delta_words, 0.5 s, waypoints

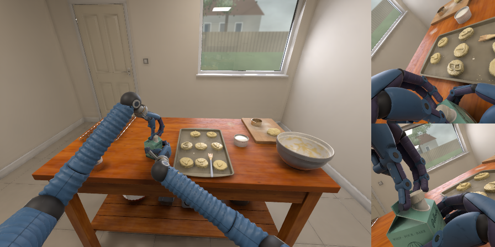R -177 511 716, -66 31 69, 69 -12 71, 71, tips 15 -1 145, 23 85 143, 6 85 143, -11 87 138. L -163 427 715, 0 100 0, -61 0 -79, 37, tips 15 -15 144, 24 -68 143, 6 -65 142, -9 -34 59. Camera 566, 0 45 90, 100 0 0

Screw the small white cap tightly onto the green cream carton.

R right 0 close 15t501528502i498475496m500485497r500496500 L left 1 down 2 near 3 ccw 10 close 3t500498500i500502499m501499500r500503512
